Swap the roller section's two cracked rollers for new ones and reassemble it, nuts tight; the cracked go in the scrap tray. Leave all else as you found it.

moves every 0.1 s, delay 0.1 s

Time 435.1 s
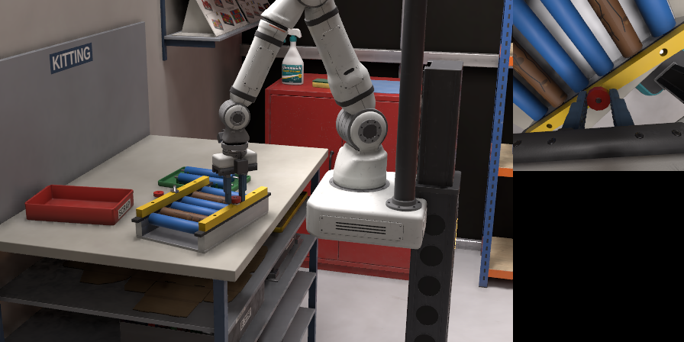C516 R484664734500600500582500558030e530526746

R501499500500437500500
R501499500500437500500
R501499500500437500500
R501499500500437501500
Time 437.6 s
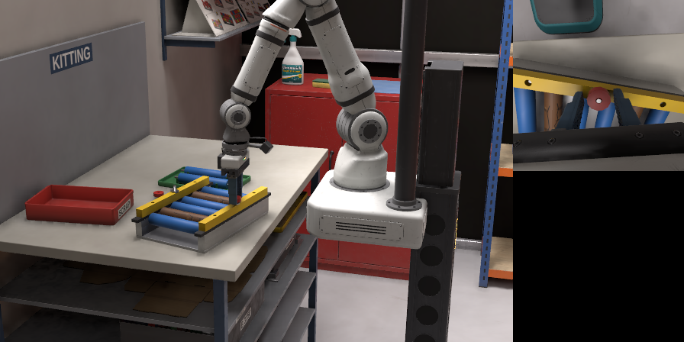C516 R484663733500600500475500403041e531525746

R500500500500547500500
R500500500500560499500
R500500500500562499500
R500500501500563500500
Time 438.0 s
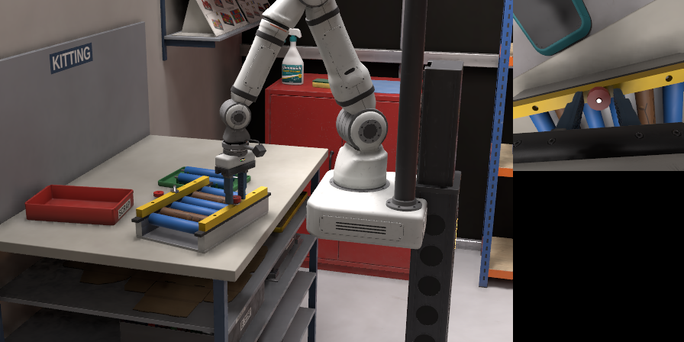C516 R484663733500600500429500429041e530525746

R500500500500563500500
R500500500500563500500
R500500500500563499500
R500500500500563500500
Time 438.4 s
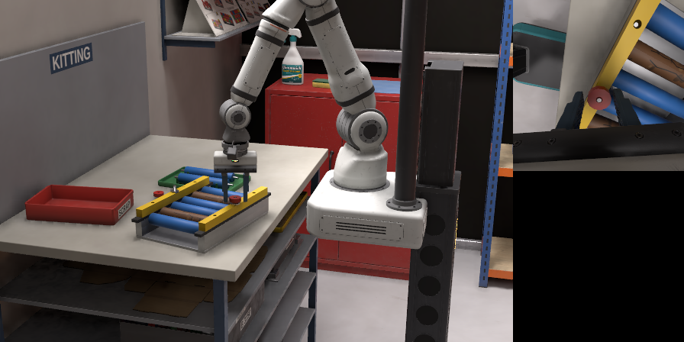C516 R484663734500600500400500498041e530525746

R500499500500563500500
R500499500499563500500
R500500500499563500500
R500500500500563500500
